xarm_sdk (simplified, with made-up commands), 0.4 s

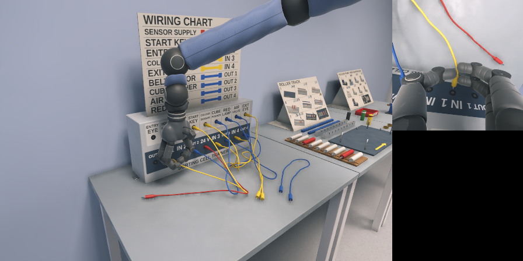R 809 -214 76, 5 -1 -100, 17 98 0, 0, tips 0 -13 159, 15 8 160, -15 10 161. Base. Camera 294 329 493, 58 -74 -36, -79 -61 -1
arm.set_servo_cartesian([809.1, -214.3, 76.4, -179.9, 3.0, 170.0])
arm.set_gripper_position(0)
arm.move_thumb(0.0, -13.0, 158.8)
arm.move_index(15.2, 7.6, 159.7)
arm.move_middle(-15.2, 10.3, 161.0)
base.move(0.0, 0.0, 0.0)

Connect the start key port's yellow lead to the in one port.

arm.set_servo_cartesian([819.2, -216.9, 75.1, -179.7, 3.4, 170.7])
arm.move_thumb(0.0, -10.4, 157.0)
arm.move_index(15.2, 5.8, 158.5)
arm.move_middle(-15.2, 5.6, 158.7)
base.move(0.0, 0.1, 0.0)
